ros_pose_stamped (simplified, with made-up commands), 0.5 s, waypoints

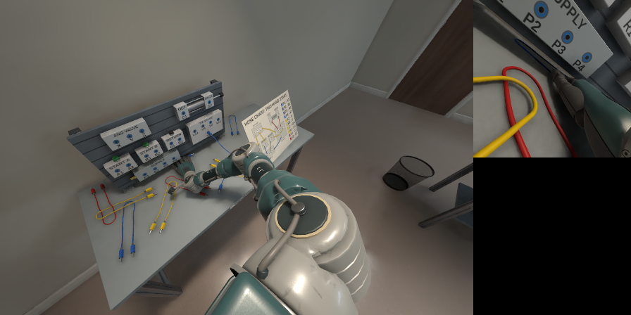R 673 -285 713, 42 -16 -89, 85 -27 45, 24, tips 56 104 74, 26 138 103, 4 147 109, -16 137 105, -40 123 85. Base. Head -50 48. Camera 104 -64 1447, 43 -51 -74, -77 -64 0
pose: {position: {x: 0.6734, y: -0.2853, z: 0.7133}, orientation: {x: 0.788, y: 0.571, z: 0.123, w: 0.194}}
gripper: {position: 0.0238}
thumb: {thumb_x: 0.0558, thumb_y: 0.1037, thumb_z: 0.0742}
index: {index_x: 0.0258, index_y: 0.1380, index_z: 0.1034}
middle: {middle_x: 0.0041, middle_y: 0.1470, middle_z: 0.1088}
ring: {ring_x: -0.0164, ring_y: 0.1373, ring_z: 0.1052}
little: {little_x: -0.0395, little_y: 0.1231, little_z: 0.0847}
base: {forward: 0.0000, left: 0.0000, turn_left: 0.000}
head: {pan: -0.874, tilt: 0.836}

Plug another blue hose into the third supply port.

pose: {position: {x: 0.6610, y: -0.2819, z: 0.7132}, orientation: {x: 0.788, y: 0.577, z: 0.115, w: 0.181}}
gripper: {position: 0.0220}
thumb: {thumb_x: 0.0556, thumb_y: 0.1037, thumb_z: 0.0743}
index: {index_x: 0.0253, index_y: 0.1378, index_z: 0.1033}
middle: {middle_x: 0.0041, middle_y: 0.1469, middle_z: 0.1089}
ring: {ring_x: -0.0157, ring_y: 0.1362, ring_z: 0.1062}
base: {forward: -0.0001, left: 0.0000, turn_left: 0.000}
head: {pan: -0.872, tilt: 0.837}
